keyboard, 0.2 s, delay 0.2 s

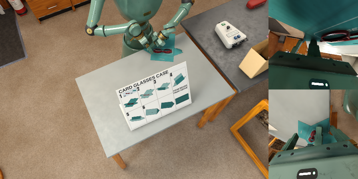R 37 1159 954, 48 86 -17, -35 37 86, 110. L 40 1184 970, -68 68 -28, 38 0 -93, 0. Base. Camera 1201, -5 88 47, 100 6 0

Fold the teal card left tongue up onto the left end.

R> d2 f1 s2 i2 j1
